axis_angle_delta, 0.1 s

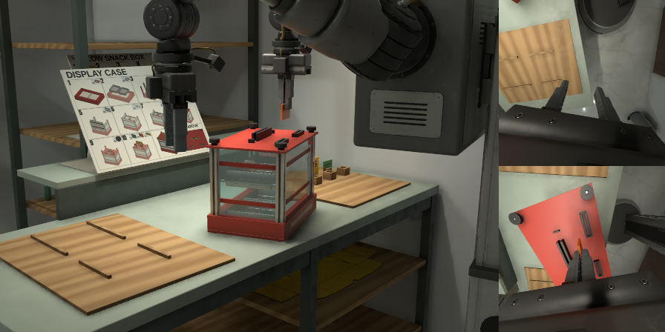R 430 -149 291, 0 0 -100, -100 -10 0, 3. L 401 319 275, 0 0 -100, -80 59 0, 49. Base. Camera -217 1101 454, 50 -84 -22, -86 -51 0

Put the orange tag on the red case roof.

right position: -1.9 4.1 0.0; rotation: 0.27 0.14 0.95 1.7; gripper: 0.0
left position: 0.0 0.0 0.0
base: 0.0 0.0 0.0
